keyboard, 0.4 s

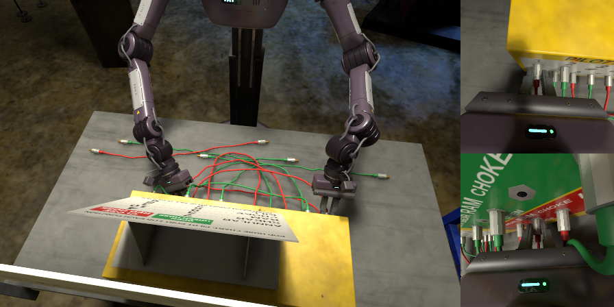R -151 892 367, 42 62 -66, -76 64 12, 16. L 276 815 309, -7 83 -55, -99 0 14, 16. Base. Camera 956, -1 84 54, 100 1 0

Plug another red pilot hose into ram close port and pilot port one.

R> w1 z12 L> w1 z13
